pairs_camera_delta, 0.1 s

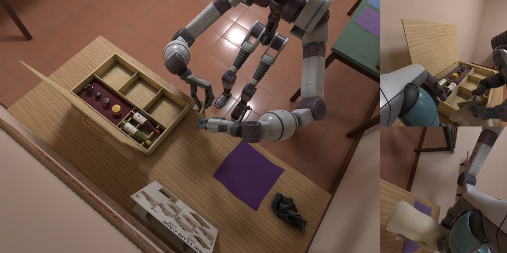R 63 -109 1276, 10 97 21, 98 -14 15, 4, tips 22 48 151, 30 71 154, 6 74 153. L 90 -32 1232, -28 -22 94, 96 -11 26, 50, tips 21 -23 153, 30 -93 155, 6 -93 154. Base. Camera 2197, 8 -40 -91

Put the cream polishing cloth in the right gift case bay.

R: position x=+1 y=-1 z=+0 rotation rx=+0.2 ry=-0.7 rz=-1.5 grip=-4 thumb thumb_x=+0 thumb_y=+3 thumb_z=-1 index index_x=+0 index_y=-4 index_z=-1 middle middle_x=+0 middle_y=-1 middle_z=-1 | L: position x=-10 y=-8 z=+6 rotation rx=+4.3 ry=+3.7 rz=-1.2 grip=-1 thumb thumb_x=+0 thumb_y=+0 thumb_z=+0 index index_x=+0 index_y=+0 index_z=+0 middle middle_x=+0 middle_y=+0 middle_z=+0 | base forward=+0 left=+0 turn_left=+0.0
